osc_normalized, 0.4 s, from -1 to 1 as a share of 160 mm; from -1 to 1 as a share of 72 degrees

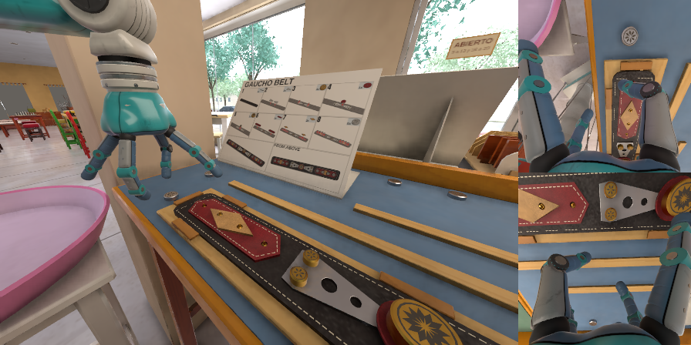R 292 -235 945, 0 0 -100, 97 24 0, 54, tips 0 -34 123, 96 0 108, 0 34 123, -90 0 114. L 376 224 943, 0 0 -100, 97 25 0, 54, tips 0 34 123, 97 0 108, 0 -34 123, -96 0 108. Base. Camera 168 18 1059, 91 18 -38, 19 -98 0

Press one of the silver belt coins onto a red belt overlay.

[-0.001, 0.000, 0.000, 0.000, 0.000, 0.000, -0.58, 0.000, -0.184, 0.014, -0.106, 0.000, 0.073, 0.000, 0.183, 0.013, 0.091, 0.000, 0.062, -0.001, 0.000, 0.000, 0.000, 0.000, 0.000, 0.14, 0.000, 0.000, 0.000, 0.000, 0.000, 0.000, 0.000, 0.000, 0.000, 0.000, 0.000, 0.000, -0.010, 0.000, -0.001]
